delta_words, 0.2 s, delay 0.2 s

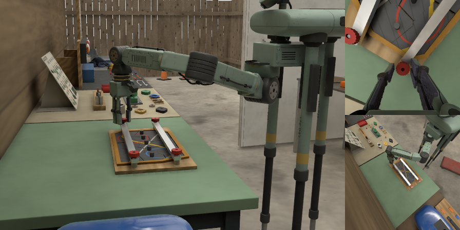R -193 366 1523, 0 100 0, -71 0 -70, 40. Base. Camera 428, 0 22 97, 100 0 0

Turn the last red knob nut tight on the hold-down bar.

R up 1 away 1 ccw 51 B500500500
